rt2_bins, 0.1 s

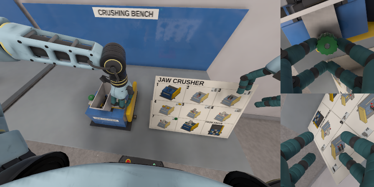R 331 -333 314, 0 -1 -100, 87 49 0, 36, tips 19 -26 131, 19 26 131, -19 26 131, -19 -26 131. L 352 99 179, 0 0 -100, 93 -37 0, 22, tips 19 19 130, 19 -19 131, -19 -5 126, -19 6 126. Camera 127 5 548, 60 5 -80, 9 -100 0

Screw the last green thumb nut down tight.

0 128 128 128 128 128 128 171 128 128 128 128 128 128 128 128 128 128 128 128 128 129 128 128 128 114 240 128 129 129 128 127 129 128 127 129 128 129 129
